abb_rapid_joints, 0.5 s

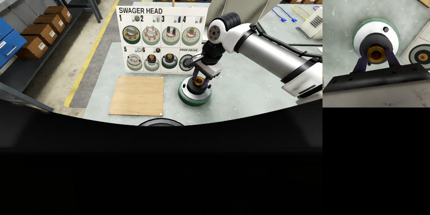R joints 94 108 -79 125 110 -89 88, 573 -178 87, 0 0 -100, 82 57 0, 50. Torso joints 520. Base. Head 0 63. Camera 233 0 483, 45 0 -89, 0 -100 0
MoveAbsJ [94.0,107.6,-79.1,125.0,110.3,-88.5,88.0], vmax, fine, tool0;
g_MoveTo 49.6;
Set_torso [520.3];
Set_base [0.0,0.0,0.0];
Set_head [-0.1,63.0];

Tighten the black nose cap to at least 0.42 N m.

MoveAbsJ [94.3,108.4,-79.7,125.0,111.1,-87.3,97.5], vmax, fine, tool0;
g_MoveTo 39.7;
Set_base [-0.2,0.0,0.0];
